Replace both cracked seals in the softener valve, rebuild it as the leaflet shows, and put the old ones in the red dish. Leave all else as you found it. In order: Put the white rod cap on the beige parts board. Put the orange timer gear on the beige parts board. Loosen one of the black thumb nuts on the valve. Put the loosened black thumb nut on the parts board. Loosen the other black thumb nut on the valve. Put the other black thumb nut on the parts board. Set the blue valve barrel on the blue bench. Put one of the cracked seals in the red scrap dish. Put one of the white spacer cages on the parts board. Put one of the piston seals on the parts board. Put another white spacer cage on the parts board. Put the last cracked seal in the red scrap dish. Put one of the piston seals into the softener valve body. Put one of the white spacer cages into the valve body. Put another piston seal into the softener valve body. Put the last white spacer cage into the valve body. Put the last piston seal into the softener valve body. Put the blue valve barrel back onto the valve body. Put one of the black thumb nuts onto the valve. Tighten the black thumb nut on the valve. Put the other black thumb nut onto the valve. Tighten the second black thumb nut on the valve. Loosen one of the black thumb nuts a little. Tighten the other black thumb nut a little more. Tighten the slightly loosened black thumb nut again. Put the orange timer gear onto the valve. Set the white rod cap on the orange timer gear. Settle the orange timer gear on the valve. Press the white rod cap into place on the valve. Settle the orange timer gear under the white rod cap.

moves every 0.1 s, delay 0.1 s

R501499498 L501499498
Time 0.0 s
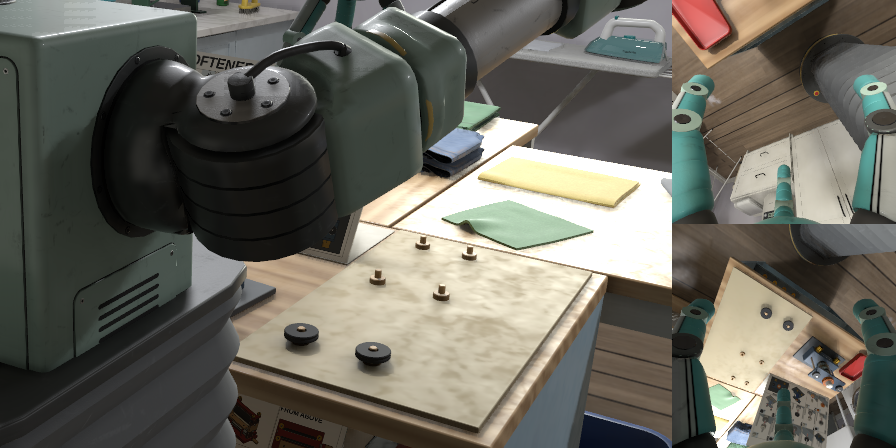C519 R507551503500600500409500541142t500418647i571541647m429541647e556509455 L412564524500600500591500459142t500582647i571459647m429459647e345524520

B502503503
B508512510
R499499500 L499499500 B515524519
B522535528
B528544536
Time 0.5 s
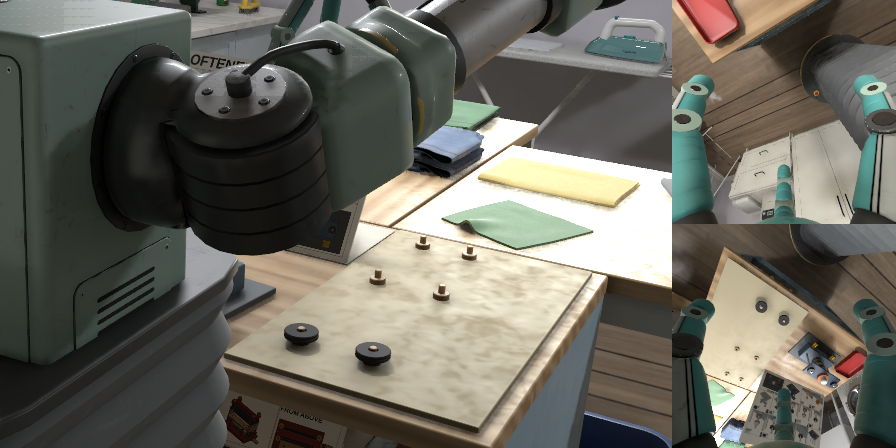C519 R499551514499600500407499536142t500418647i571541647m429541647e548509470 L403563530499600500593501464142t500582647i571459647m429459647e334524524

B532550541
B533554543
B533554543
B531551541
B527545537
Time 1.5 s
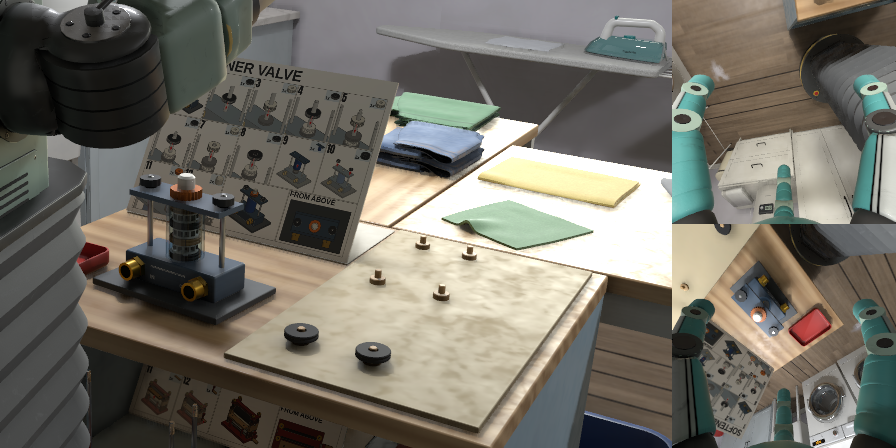C519 R445551562500600500401500515142t500418647i571541647m429541647e506509527 L347564556500600500599500485142t500582647i571459647m429459647e285523535

hold
hold
hold
hold
hold
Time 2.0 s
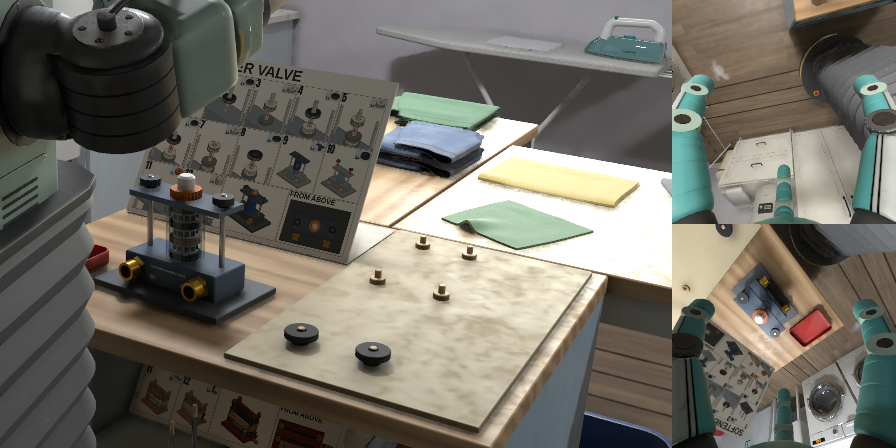C519 R446551561500600500401500515142t500418647i571541647m429541647e505509528 L348564556500600500599500485142t500582647i571459647m429459647e284524534

hold
hold
R502499497
hold
hold
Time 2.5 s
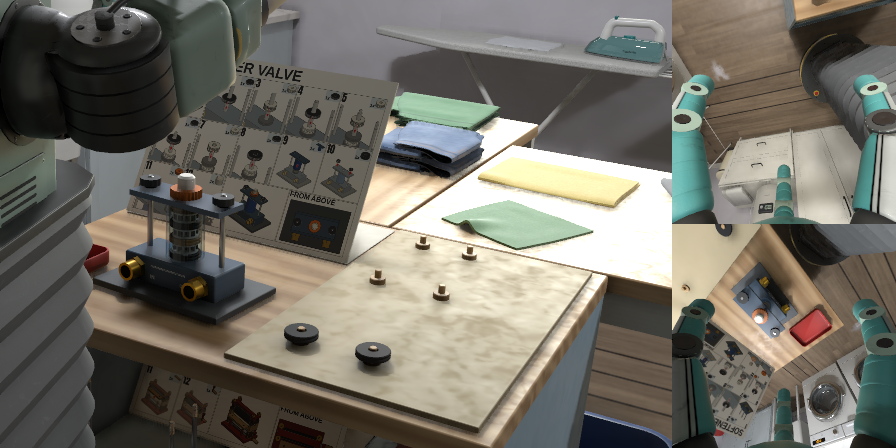C519 R446551561500600500401500515142t500418647i571541647m429541647e506509528 L349564556500600500599500485142t500582647i571459647m429459647e284524534

hold
hold
hold
hold
hold
hold
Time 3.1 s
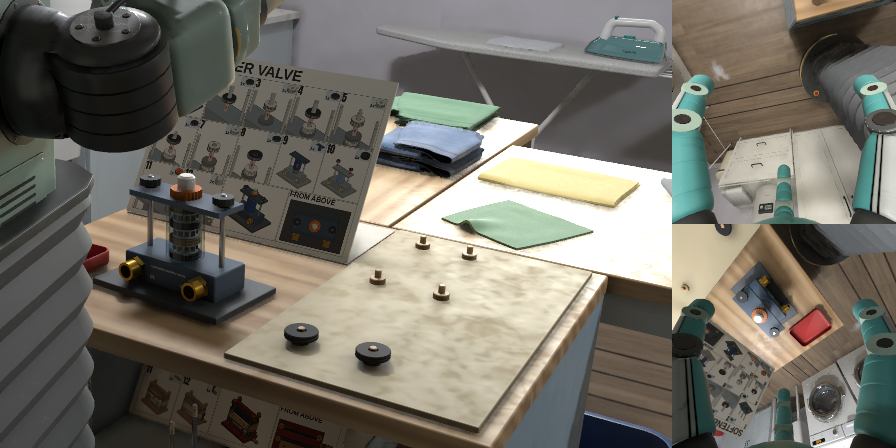C519 R446551561500600500401500515142t500418647i571541647m429541647e505509528 L348564556500600500599500485142t500582647i571459647m429459647e284524534

R503505502500503500500
R505513506500507500500
R509523511500511500500
R511530514500514500500 L501499499
R513534515500516500500
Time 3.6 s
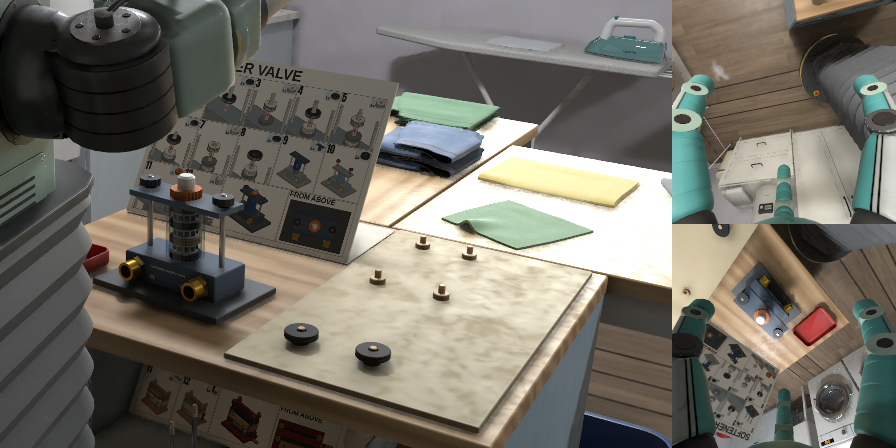C519 R447557564500600500403500524142t500418647i571541647m429541647e507514529 L348564556500600500599500485142t500582647i571459647m429459647e284524534

R513535516501516500500
R512534516501516500500
R512533516501516500500
R510531515500515500500
R509529513500513500500
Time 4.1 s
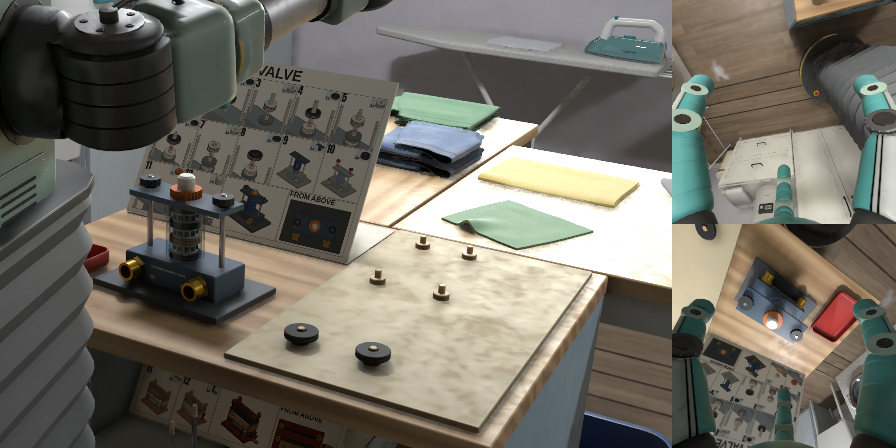C519 R452573572500600500412500548142t500418647i571541647m429541647e509525532 L348564556500600500599500485142t500582647i571459647m429459647e284524534

R507522510501510500500
R505515507501507500500
R503507503501504500500
hold
R501499499
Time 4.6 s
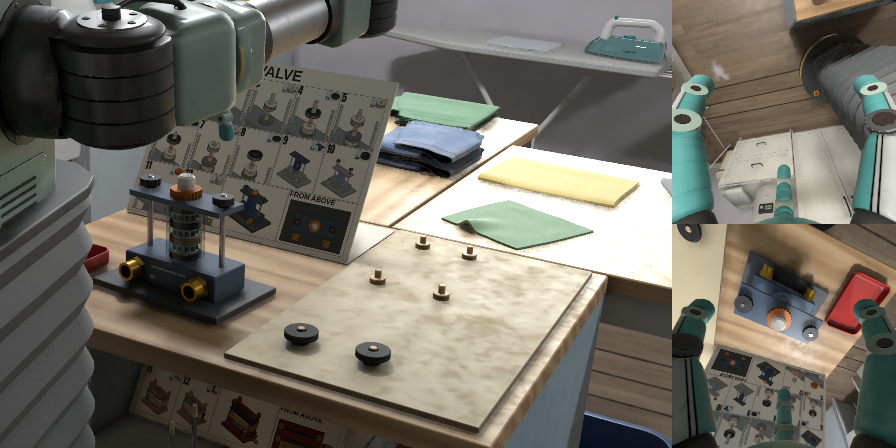C519 R455581577500600500419500559142t500418647i571541647m429541647e509530533 L348564556500600500599500485142t500582647i571459647m429459647e284524534

hold
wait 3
R501497498
hold
hold
R500499498
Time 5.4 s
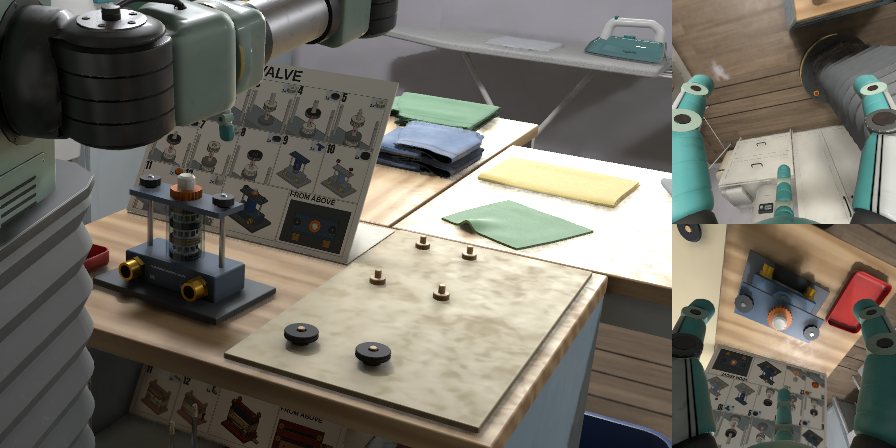C519 R455580577500600500419500559142t500418647i571541647m429541647e509530533 L348564556500600500599500485142t500582647i571459647m429459647e284524534

R500499498
hold
Rt500504500i497498500m503498500
R501501499500497500500t500506502i493496503m507496503
R501503499500493500500t500519505i475486506m525486506
R502507500500488500500t500505499i496498499m504498499
R503509500500485500500t500505498i498499497m502499497
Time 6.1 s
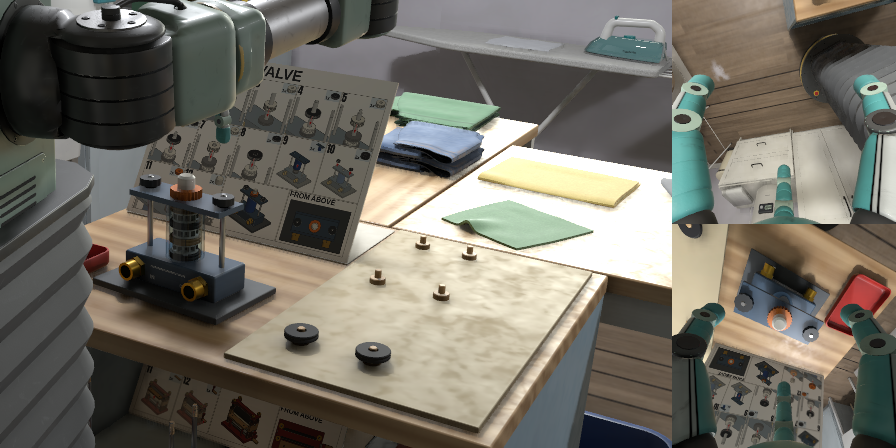C519 R455582577500600500415500553114t500432650i555532651m445532651e509530533 L348564556500600500599500485142t500582647i571459647m429459647e284524534

R503510501500483500500t500501497i502501496m498501496
R503511501500483500500t500506499i495497498m505497498
R502511501500483500500t500509499i492495499m508495499
R502511501500482500500t500511499i491495499m509495499
R503511501500482500500t500508500i490494500m510494500
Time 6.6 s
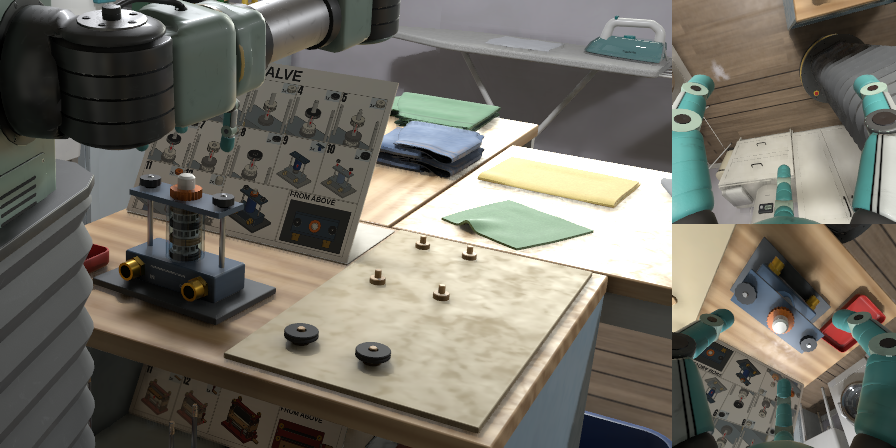C519 R456587578500600500404500528102t500441646i551529647m449529647e510532533 L348564556500600500599500485142t500582647i571459647m429459647e284524534

R503511501500483500500t500506500i489494500m511494500
R503510501500484500500t500505500i489494500m511494500
R502509501500486500500t500506500i490494500m510494500
R502507500500489500500t500507500i490494500m510494500
R501505499500492500500t500510500i490494500m510494500
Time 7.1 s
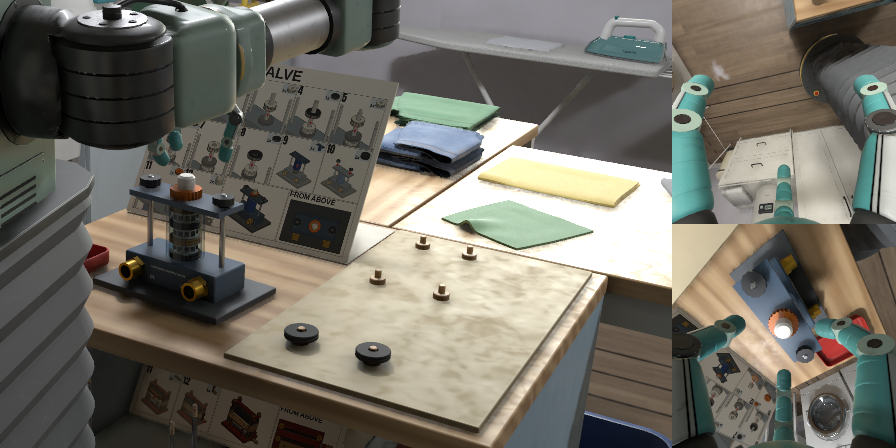C519 R457592579500600500400500504071t500451647i535520647m465520647e510534533 L348564556500600500599500485142t500582647i571459647m429459647e284524534

Rt500512500i495497500m505497500
Rt500512500i496497500m504497500
Rt500509500i498499500m502499500
Rt500512497i482489494m518489494
Rt500503500i498499500m502499500
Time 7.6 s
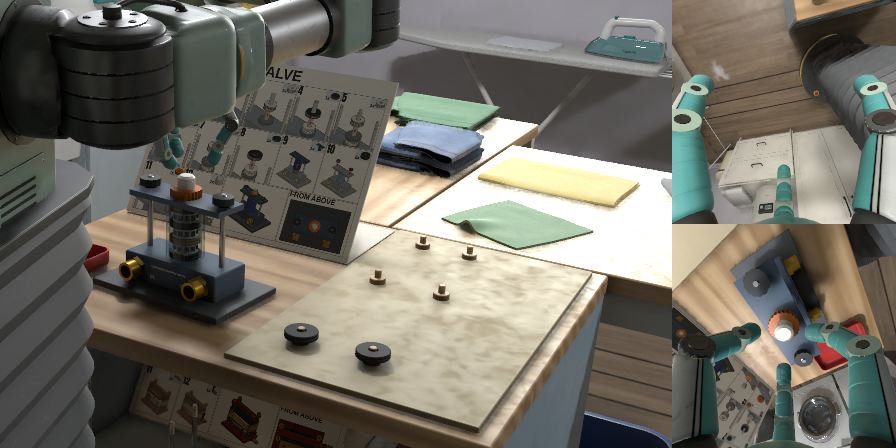C519 R457593579500600500400500501044t500468646i525514646m475514646e510534533 L348564556500600500599500485142t500582647i571459647m429459647e284524534

Rt500510497i488494496m512494496
Rt500499501i507504502m493504502
R501499499t500497501i505503502m495503502
R501503499t500497502
R500508499t500502501i501500501m499500501
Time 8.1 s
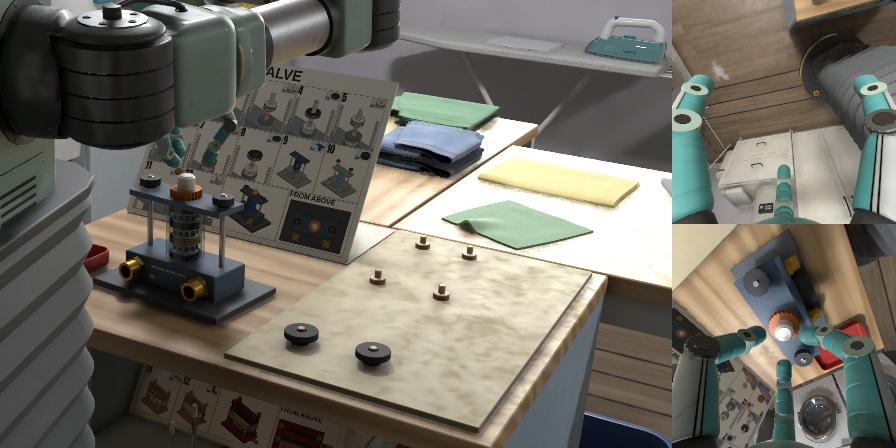C519 R457593579500600500400500501043t500470646i525514646m475514646e510534533 L348564556500600500599500485142t500582647i571459647m429459647e284524534

R499515499t500507498i491495497m509495497
R499518499t500502500i498499500m502499500
R499516499t500506498i492496497m508496497
R500511498t500499501i503502501m497502501
R500505498t500498501
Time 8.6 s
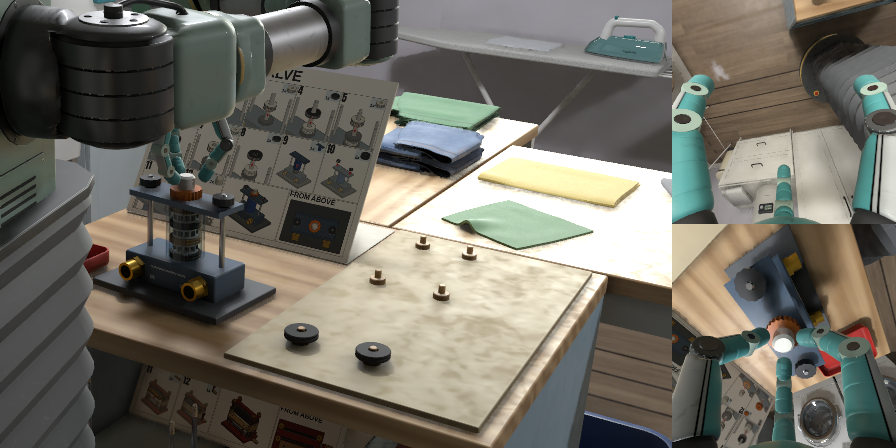C519 R456600579500600500400500501029t500476645i519511645m481511645e510539533 L348564556500600500599500485142t500582647i571459647m429459647e284524534

hold
Ri502501501m498501501
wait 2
Rt500505500i496498500m504498500
hold
Rt500505500i496497500m504497500
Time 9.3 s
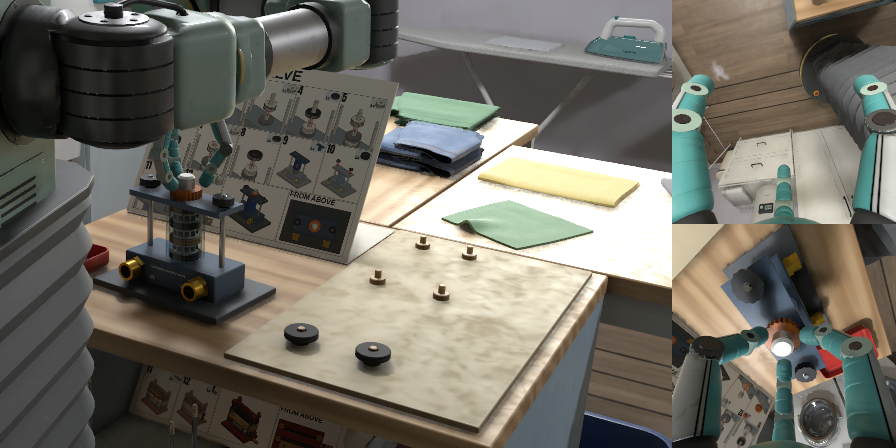C519 R456601579500600500400500501034t500476647i522513647m478513647e510539533 L348564556500600500599500485142t500582647i571459647m429459647e284524534

Rt500505500i496497500m504497500
Rt500505500i496497500m504497500
Rt500499500i496498500m504498500
Rt500499500i496498500m504498500
Ri499500500m504498500
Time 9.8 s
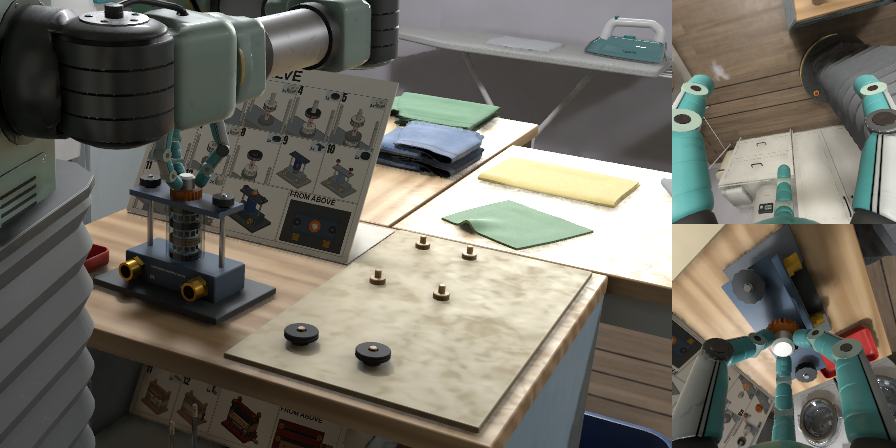C519 R456601579500600500400500501023t500479647i516509647m484509647e510539533 L348564556500600500599500485142t500582647i571459647m429459647e284524534

Rm505498500
Rt500505498i494497497m505497497
Rt500512495i485492492m513493492
Rt500515493i481489489m516491489
Ri483490490
hold
Rm515491491
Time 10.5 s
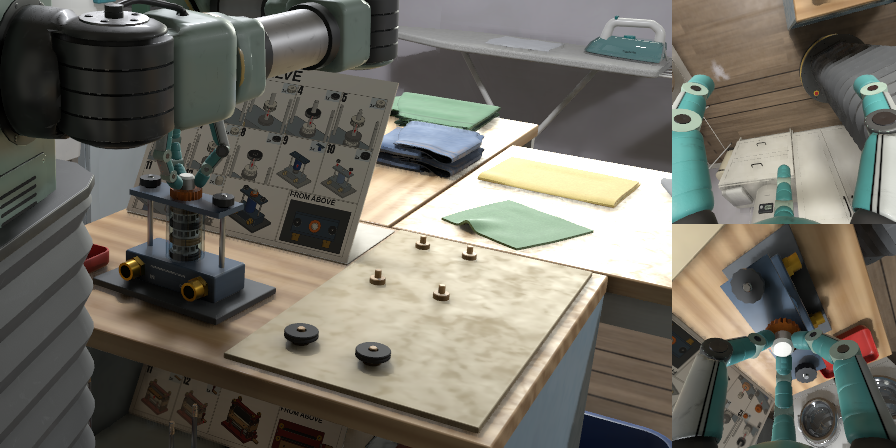C519 R456601579500600500400500501018t500481646i514509646m487507646e510540533 L348564556500600500599500485142t500582647i571459647m429459647e284524534

R500496499i484489490
hold
R500495499
Rt500514493i482489489m516491490
R500494498t500516492i480487487m519490488
R500493498t500518491i478486485m521489486
R499492499t500519491i477486485m522488486
R499496499t500513494i483490490m514492492
R499496499
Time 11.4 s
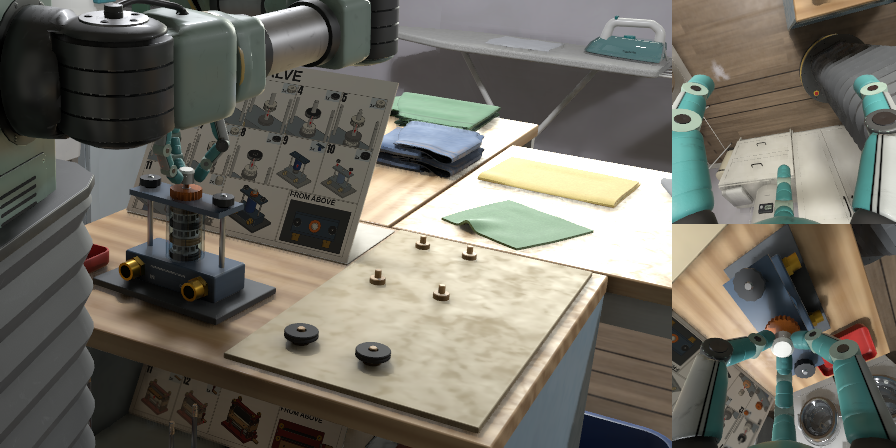C519 R456599579500600500400500501017t500481646i514508646m488507645e509538534 L348564556500600500599500485142t500582647i571459647m429459647e284524534

R501495498
R501493498
R501492498
R501492499
R500492499
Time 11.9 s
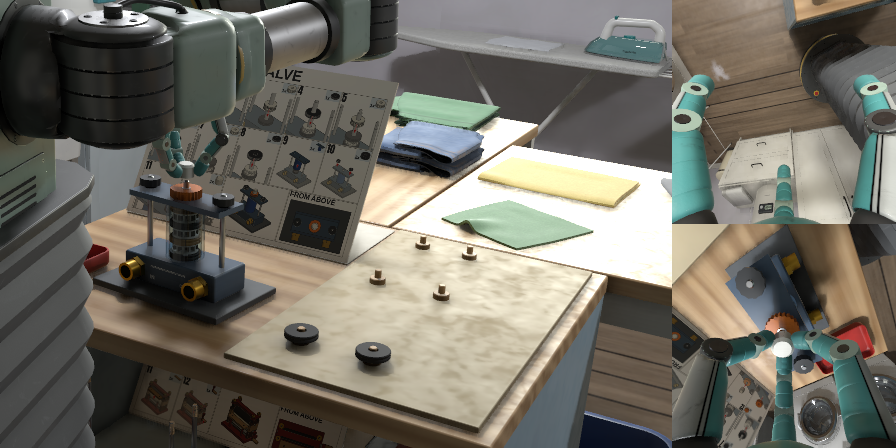C519 R456597579500600500400500501017t500481646i514508646m488507645e510537533 L348564556500600500599500485142t500582647i571459647m429459647e284524534

R500492499
R500492499
R501492498
R501494498
hold
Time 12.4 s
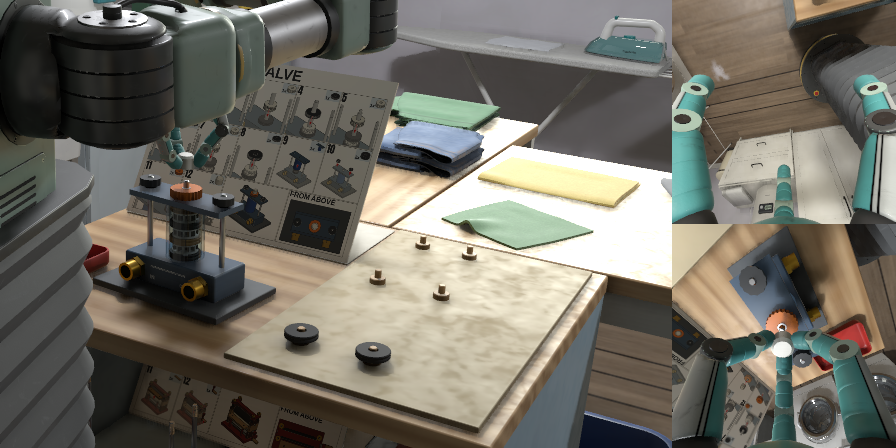C519 R456594579500600500400500501017t500481646i514508646m488507645e509535533 L348564556500600500599500485142t500582647i571459647m429459647e284524534

hold
Ri484489490m513492493
hold
R501498499
R509497497
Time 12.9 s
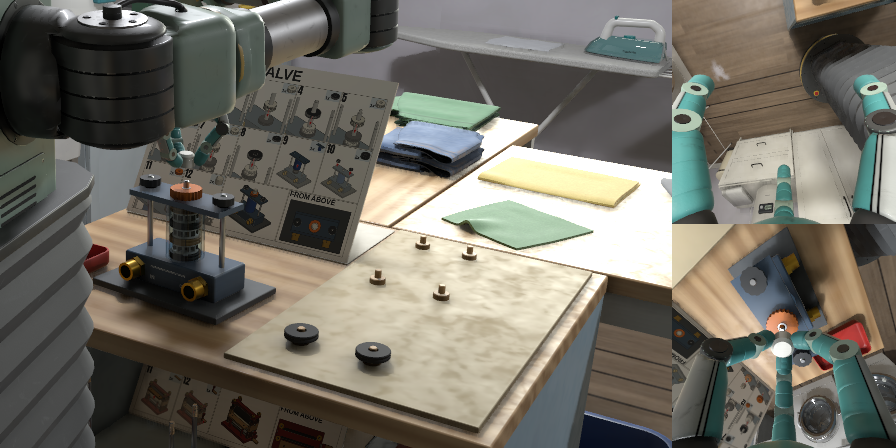C519 R456593579500600500400500501017t500481646i514508646m488507646e509535533 L348564556500600500599500485142t500582647i571459647m429459647e284524534

R520496494
R534496489
R544496485
R550496483
R551496482
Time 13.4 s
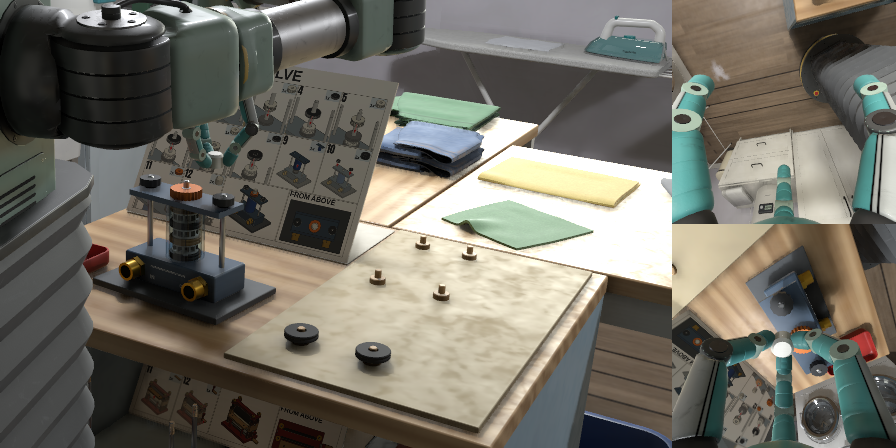C519 R471592576500600500400500501017t500481646i514508646m488507646e520534525 L348564556500600500599500485142t500582647i571459647m429459647e284524534

R551498483
R550500483
R549503485500500500500
R549507486
R548512486
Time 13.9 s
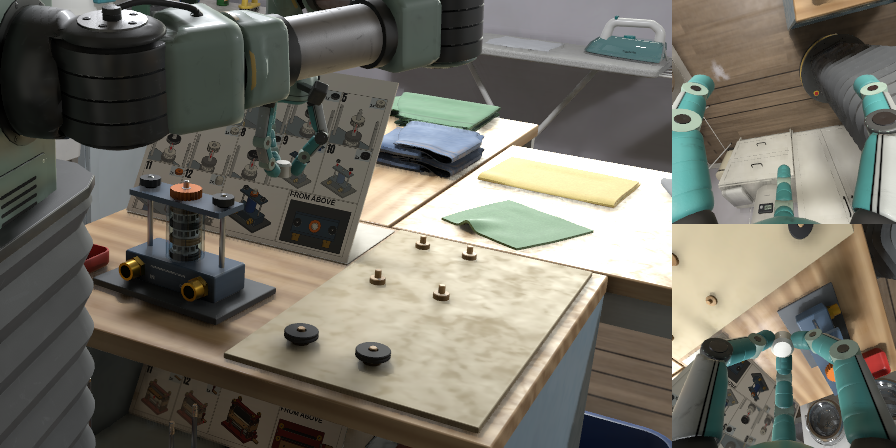C519 R494593570500600500400500501017t500481646i514508646m488507646e532534511 L348564556500600500599500485142t500582647i571459647m429459647e284524534

R547516486
R546519487
R546521489
R546523489
R546524489
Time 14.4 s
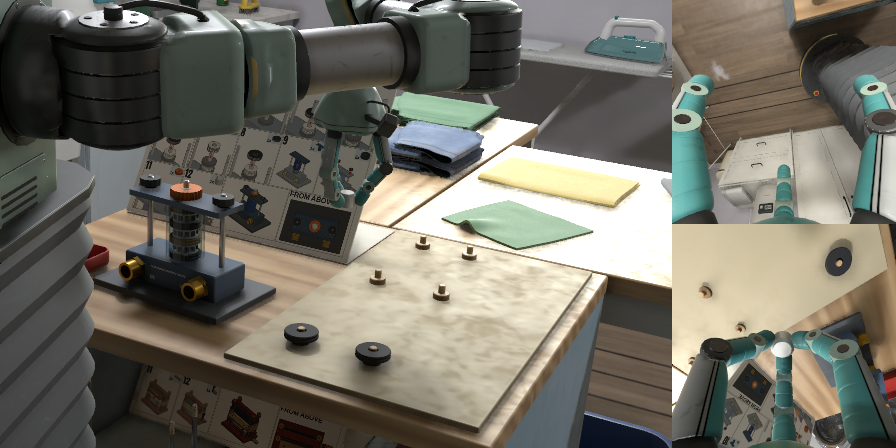C519 R515602566500600500400500501017t500481646i514508646m488507646e539539500 L349564556500600500599500485142t500582647i571459647m429459647e284524534

R545525488
R544524488
R543524488
R542525489
R535530491
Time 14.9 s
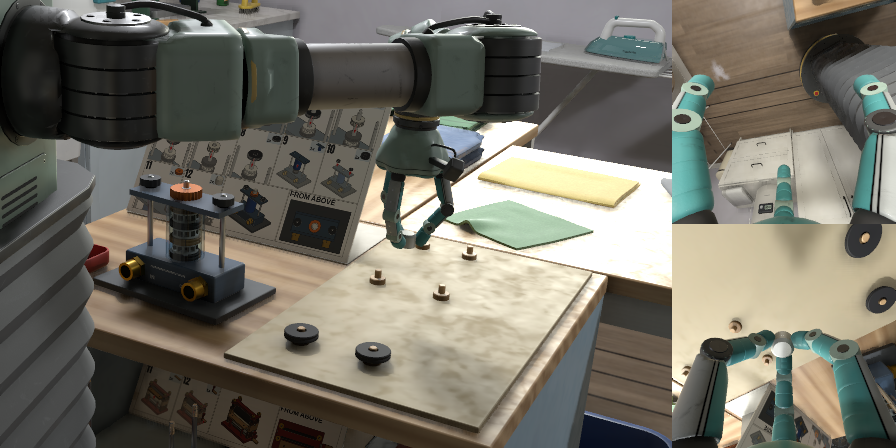C519 R536614562500600500400500501017t500481646i514508646m488507646e543545493 L349564556500600500599500485142t500582647i571459647m429459647e284524534

R526535493
R514538496
R505538498m512491493
R500531499
R500523499
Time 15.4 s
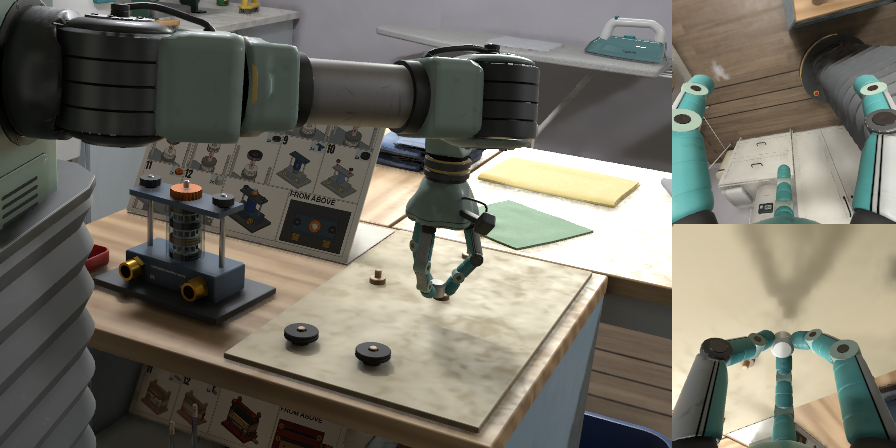C519 R543631561500600500400500501017t500481646i514508646m488507646e542552493 L349564556500600500599500485142t500582647i571459647m429459647e284524534

R499511499
R499504499
R499499499
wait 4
R498498499
hold
hold
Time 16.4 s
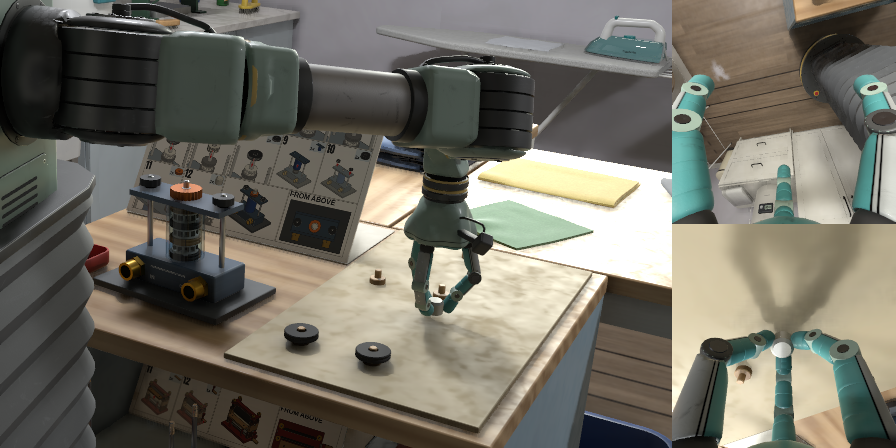C519 R543634561500600500400500501017t500481646i514508646m488507646e542554493 L349564556500600500599500485142t500582647i571459647m429459647e284524534

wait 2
R499499499
R499500499
R499501499
R500502499
R500502498
R500502498
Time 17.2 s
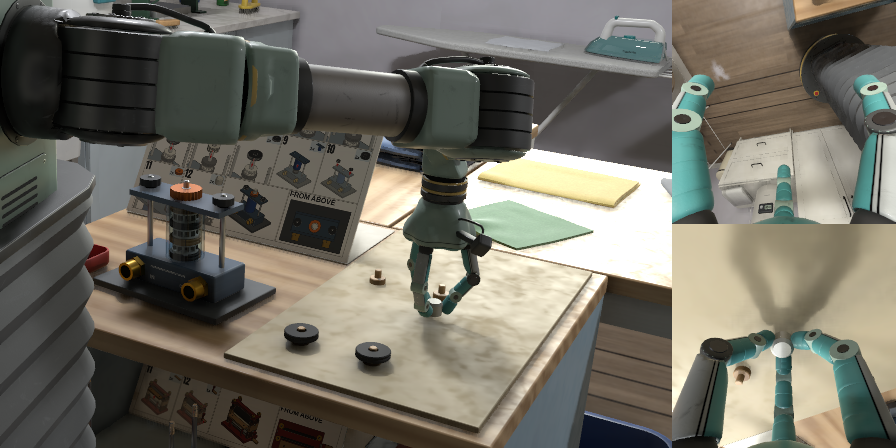C519 R543635561500600500400500501017t500481646i514508646m488507646e542554494 L349564556500600500599500485142t500582647i571459647m429459647e284524534

R499502498
R499502499
R499502499
R499502499t500514493i484488490m513493493
R499501499
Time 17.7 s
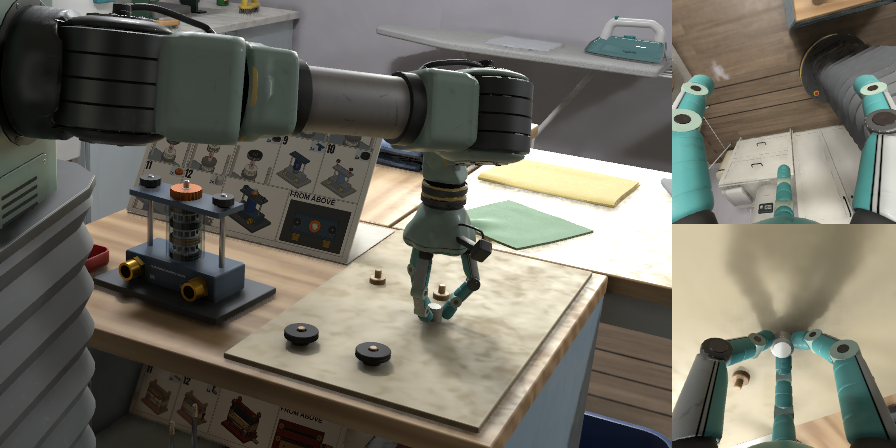C519 R543637561500600500400500501017t500481646i514508646m488507646e542555494 L349564556500600500599500485142t500582647i571459647m429459647e284524534

R499501499
R500501499
R500502499
R500503499
R499498499t500516492i481487488m515490491
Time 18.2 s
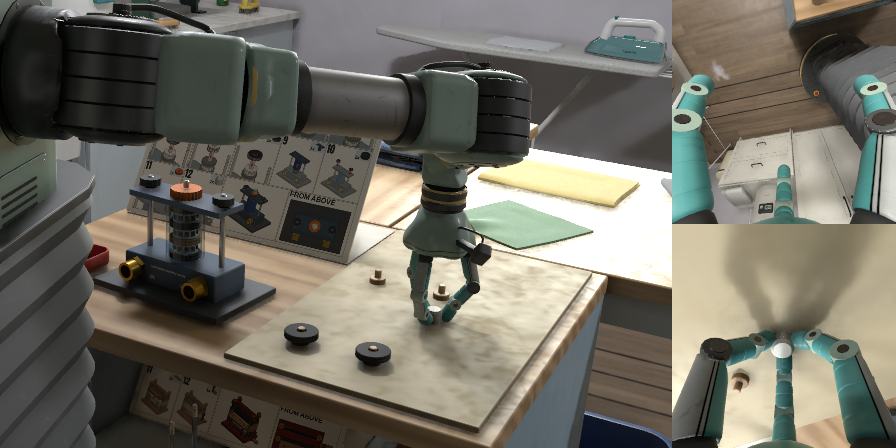C519 R543638561500600500400500501017t500481646i514508646m488507646e541556494 L348564556500600500599500485142t500582647i571459647m429459647e284524534

hold
hold
hold
hold
hold
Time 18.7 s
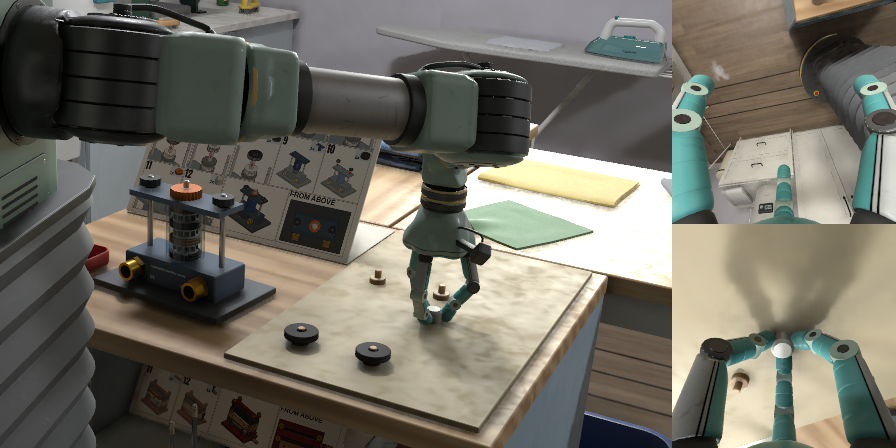C519 R543638561500600500400500501017t500481646i514508646m488507646e541555494 L349564556500600500599500485142t500582647i571459647m429459647e284524534

Rt500511495i487491492m510493494
Rt500503499i497498499m503498499
Rt500499500i501500500m499501500
Rt500498500i502501500m498501500
Rt500497500i503501500m498501500
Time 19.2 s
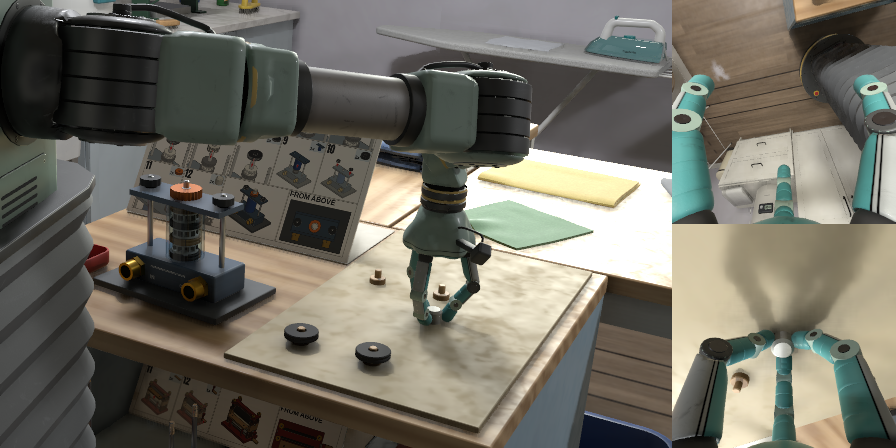C519 R543637561500600500400500501020t500480646i515509646m486508646e541555494 L349564556500600500599500485142t500582647i571459647m429459647e284524534

Rt500495500i505503500m494503500
Rt500493500i507504500m492505500
Rt500496500
hold
hold
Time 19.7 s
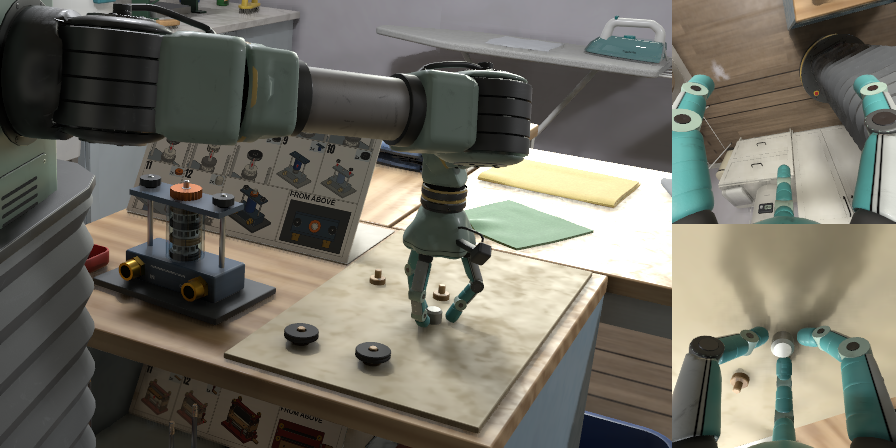C519 R543638561500600500400500501036t500473646i522513646m479513646e541555494 L349564556500600500599500485142t500582647i571459647m429459647e284524534

Rm498501500
hold
Rm499500501
Rt500502500i498499500m502498500
Rt500507498i492495497m509495497
Rt500500501i501500500m499500500
Rt500498501i503501501
Rt500496501i505503502
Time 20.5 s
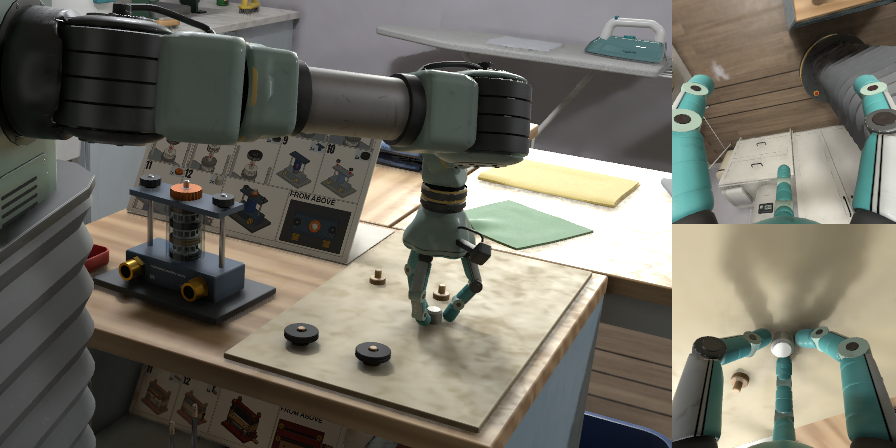C519 R543638561500600500400500501031t500476646i520512645m480512645e541555494 L349564556500600500599500485142t500582647i571459647m429459647e284524534

R499491500t500496501m497502501
R499481501t500496500i502501500
R496467501t500497500i503502500m497502500
R493458500t500499500i502501500m499501500
R485456501t500498500i502501500m498501500
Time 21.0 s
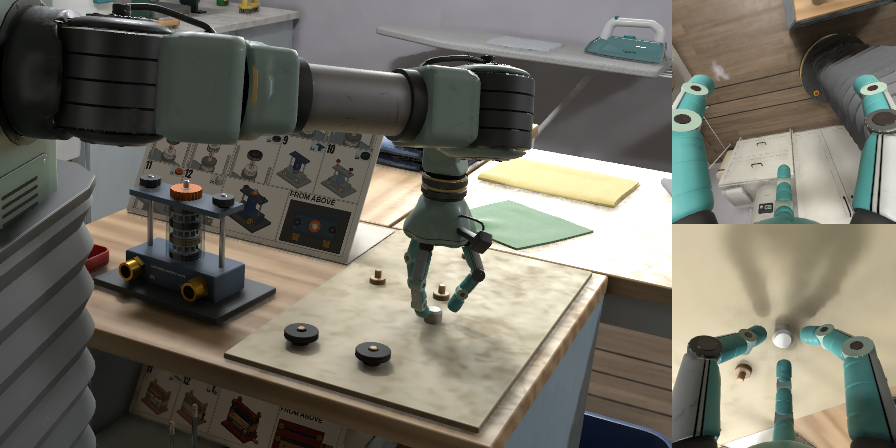C519 R542630562500600500400500501042t500470647i525514646m475514647e542551493 L349564556500600500599500485142t500582647i571459647m429459647e284524534

R477460503i502501500m498501500
R467465505t500498500i502501500
R460468508m498501500
R456469509t500498500i502501500m498501500
R455470509
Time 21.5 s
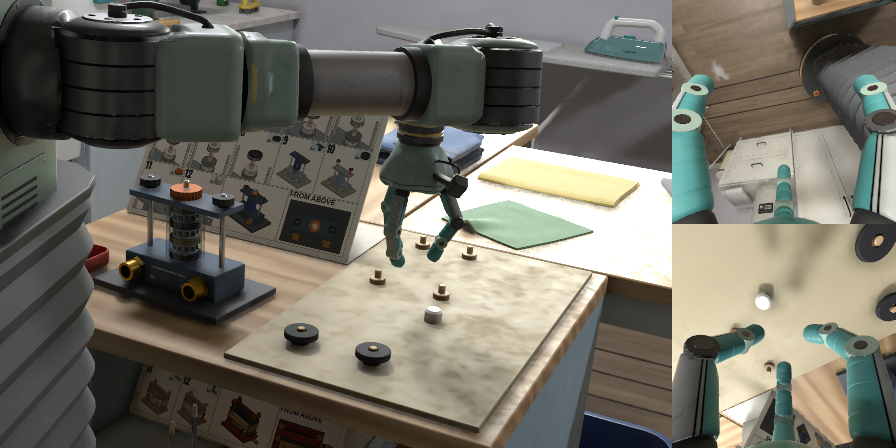C519 R530614563500600500400500501047t500468647i527516647m473516647e542545495 L349564556500600500599500485142t500582647i571459647m429459647e284524534

R455470509t500498500i502501500m498501500
R456470510
R456470510t500498500i502501500m498501500
R456471510
R456472510t500498500i502501500m498501500
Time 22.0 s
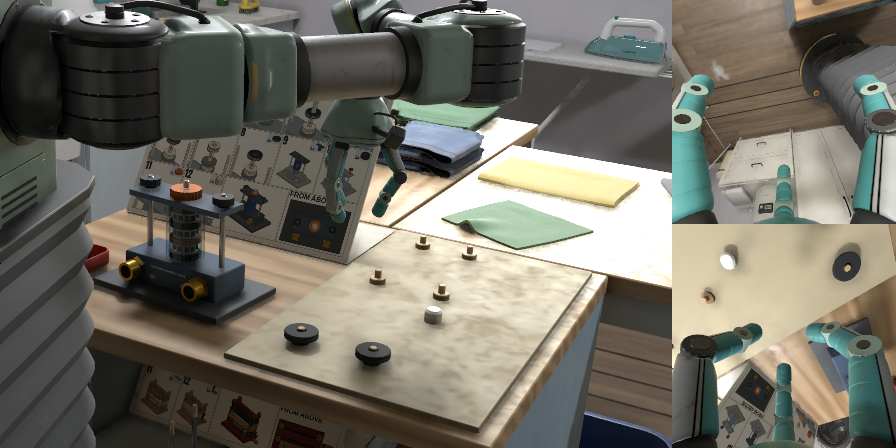C519 R510601567500600500400500501053t500465647i530517647m470517647e537539503 L349564556500600500599500485142t500582647i571459647m429459647e284524534

R456474511
R455477511t500498500
R455482511e480488529
R453488510
R453493511
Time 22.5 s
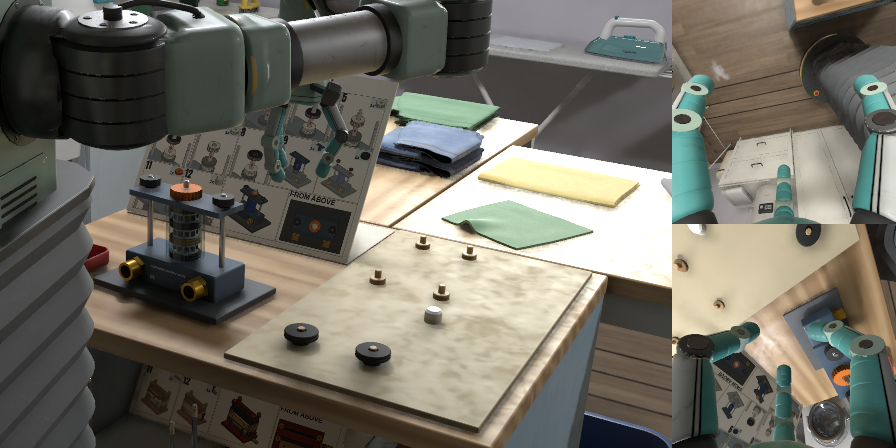C519 R489591571500600500400500501057t500463647i531518647m469518647e529534515 L348564556500600500599500485142t500582647i571459647m429459647e284524534

R451497512
R450498514
R449499515
R450500515
R459506512
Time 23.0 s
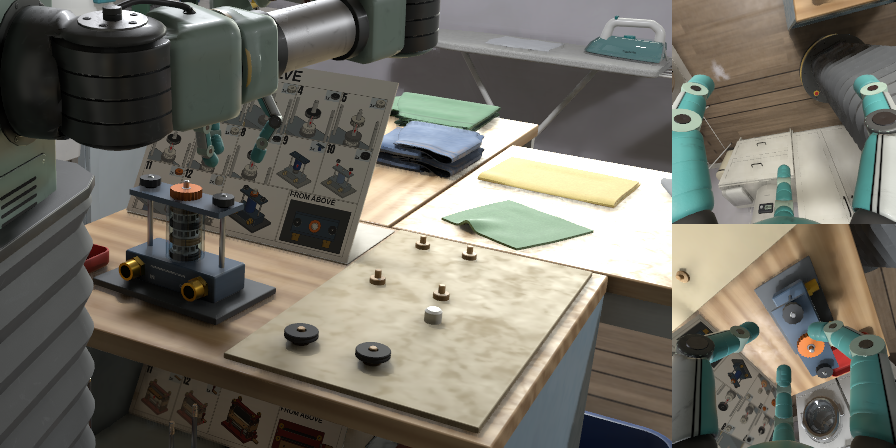C519 R466590577500600500400500501057t500463647i531518647m469518647e515534529 L348564556500600500599500485142t500582647i571459647m429459647e284524534

R470513507
R484518502
R493519499
R499514498
hold
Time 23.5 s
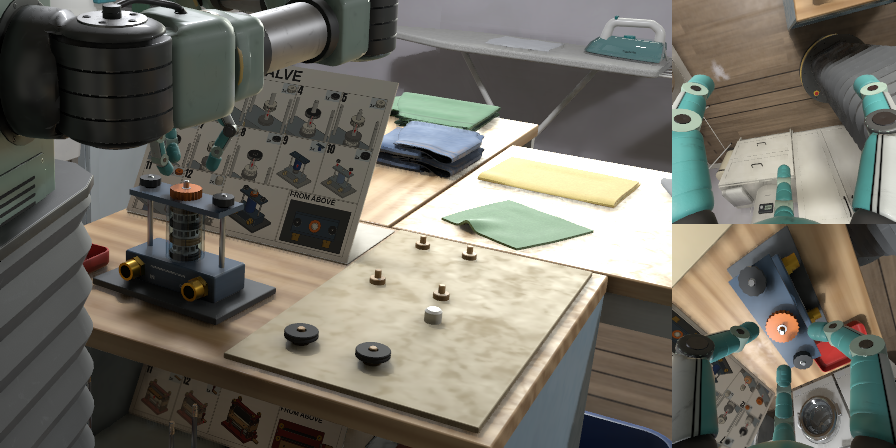C519 R456597579500600500400500501057t500463647i531518647m469518647e510539534 L348564556500600500599500485142t500582647i571459647m429459647e284524534

hold
hold
hold
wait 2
R502499498
hold
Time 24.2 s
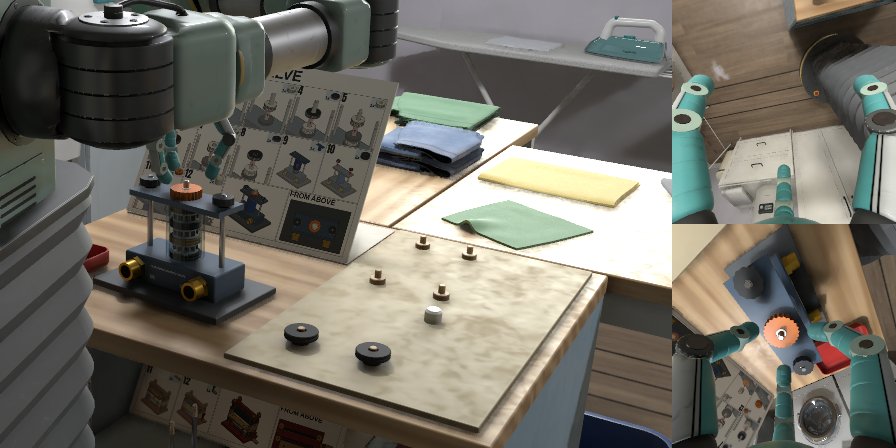C519 R456598579500600500400500501057t500463647i531518647m469518647e510539533 L348564556500600500599500485142t500582647i571459647m429459647e284524534

hold
hold
R501502499t500501500
R502506499i499500500m501499500
R502512499t500505499i494497499m506497499
R502514499t500501500i499500500m501500500
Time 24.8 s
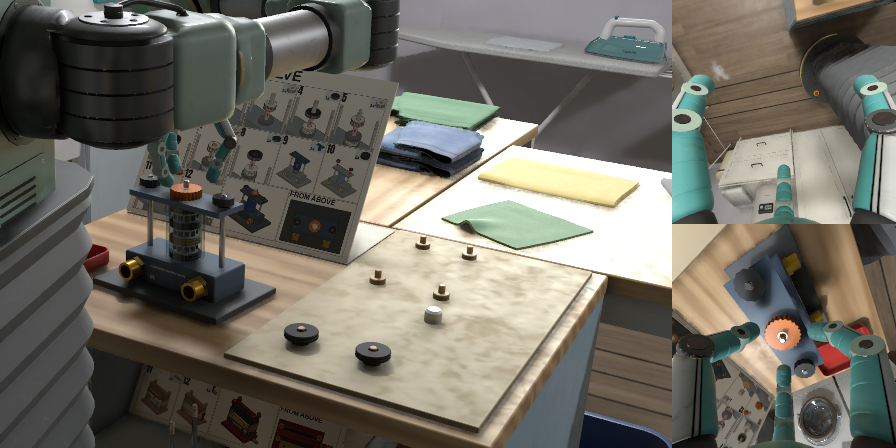C519 R456600579500600500400500501054t500465647i530517646m470517647e510541533 L348564556500600500599500485142t500582647i571459647m429459647e284524534

R501512499
R501508499t500499500i502501500
hold
hold
hold
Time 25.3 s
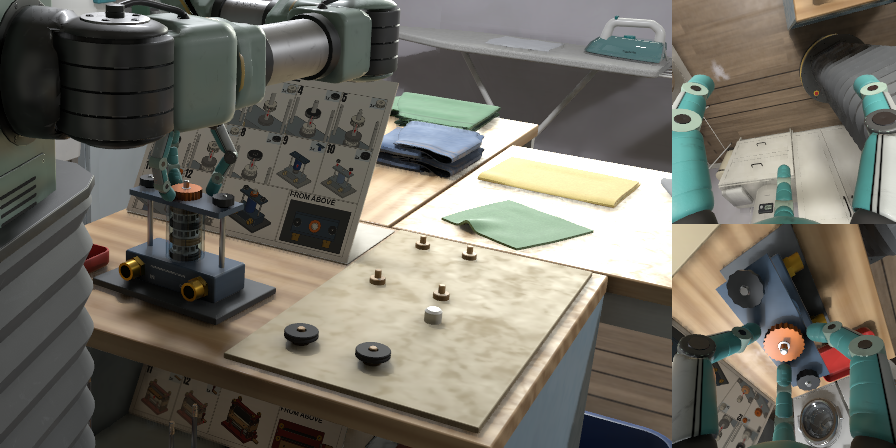C519 R456604579500600500400500501054t500465646i530518646m470518647e510543533 L348564556500600500599500485142t500582647i571459647m429459647e284524534

Rt500504500i497498500m504498500
Ri496498500m504497500
Rt500504500i496498500m504497500
Rt500504500i496498500m504497500
Rt500504500i496498500m504498500
Rt500504500i496498500m505498500
